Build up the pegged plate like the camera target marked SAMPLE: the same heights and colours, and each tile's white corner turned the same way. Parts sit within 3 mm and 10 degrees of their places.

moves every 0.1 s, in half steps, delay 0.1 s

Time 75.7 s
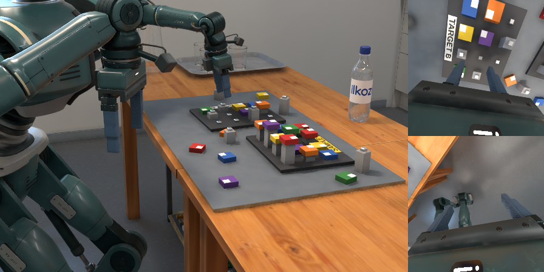C521 R466589478500600500479500402110e410567440 L515621658517598506535500406052e447566701

L499496375497496507500e593506449
L502502374497496507500
L501506376497496507500
L499510375497496507500
L499514375497496507500
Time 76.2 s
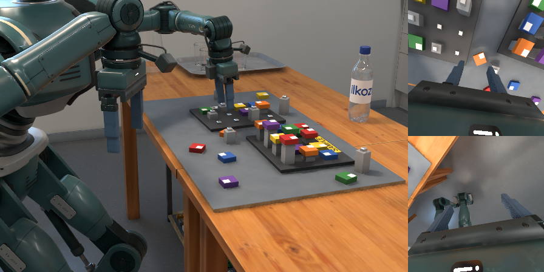C521 R466589478500600500479500402110e410567440 L515620624510599504539500408052e472569687

L501520376497496507500
L500526377495496506500e561514402
L499530384495496506500e550512408
L500538402496496505500
L500542426496498505500
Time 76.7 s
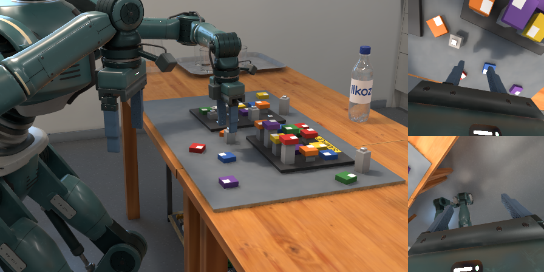C521 R466589478500600500479500402110e410567440 L515626591503600502543500410052e491573661

L501536459
L501526483
L502512496500498500500
L500504500
hold
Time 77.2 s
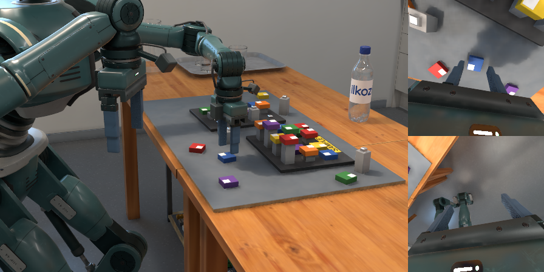C521 R466589478500600500479500402110e410567440 L516634580500600500544500410052e494578651

hold
L497512501
L496524500
L496528500500502500500
L498524499
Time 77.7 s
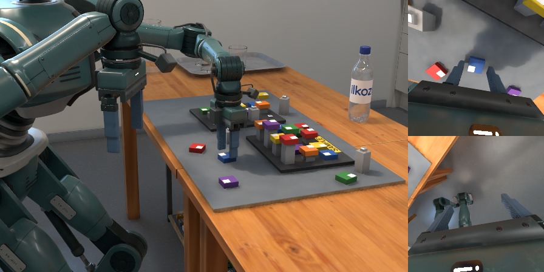C521 R466589478500600500479500402110e410567440 L515638580500600500544500410052e493579652

L500518500
L500512500500500500475
hold
hold
L500500500
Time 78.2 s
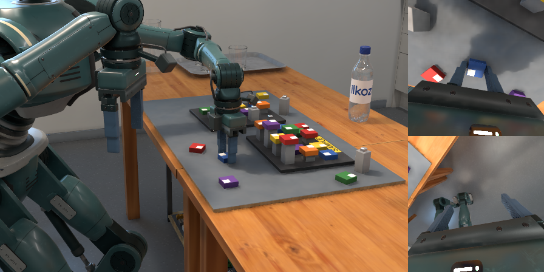C521 R466589478500600500479500402110e410567440 L515641580500600500544500410038e493581651

hold
hold
L500498500
L499488502
L500474504500498500500
L500456520500486500500
